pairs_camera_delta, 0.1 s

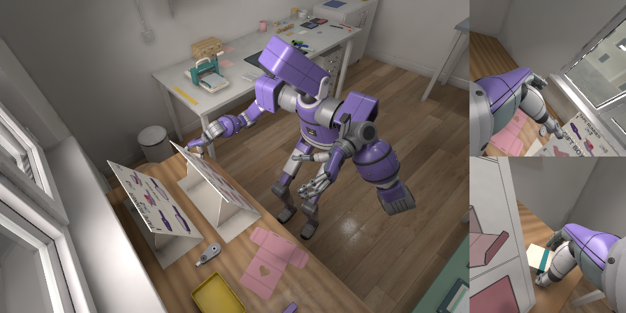R -214 11 1365, -11 84 54, -94 -26 22, 73, tips 15 3 125, 21 91 126, 4 90 125, -12 91 122. L 185 50 745, -92 24 31, 0 -78 62, 96, tips 15 12 123, 21 -106 124, 4 -106 125, -13 -107 122. Base. Camera 1001, -9 -68 -73

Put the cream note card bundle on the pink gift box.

R: position x=+0 y=+0 z=+0 grip=-6 thumb thumb_x=+0 thumb_y=+3 thumb_z=+0 index index_x=+0 index_y=-3 index_z=+0 middle middle_x=+0 middle_y=-5 middle_z=+0 ring ring_x=+0 ring_y=-4 ring_z=+0 | L: position x=+0 y=+0 z=+0 | base forward=+0 left=+0 turn_left=+0.0
